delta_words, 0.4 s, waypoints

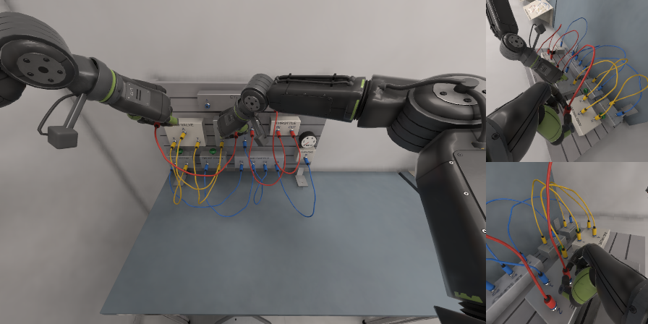R -24 298 500, 19 71 68, -96 29 -3, 3, tips 18 33 106, 19 57 108, 6 45 64, -11 43 56, -22 41 51. L -217 195 384, -29 69 66, -96 -21 -20, 3, tips 17 -33 107, 18 -58 108, 7 -45 64, -10 -43 57, -21 -41 52. Base. Head 0 40. Camera 1444, 0 65 76, 100 0 0

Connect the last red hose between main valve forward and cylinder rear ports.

R down 1 away 3 tipaway 0 close 3t500506497i500495497m500500499r500500500l501500501 L left 1 ccw 1 close 3t500497499i500504498m500500500r500500500l500500500 B500501500
